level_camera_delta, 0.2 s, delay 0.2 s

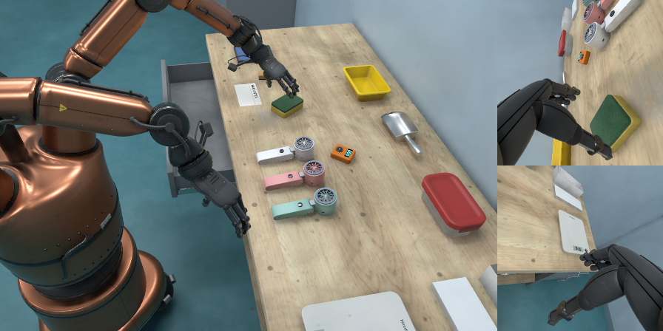R -38 638 488, 0 100 0, 82 0 -57, 81, tips 13 -10 103, 18 89 104, 3 89 105, -11 90 102. L 109 749 1067, 34 93 14, -68 14 72, 81, tips 13 10 103, 18 -89 104, 3 -89 105, -11 -90 102. Camera 989, 1 72 70, 100 -1 0

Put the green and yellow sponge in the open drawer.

R500500500 L512558507500500500500
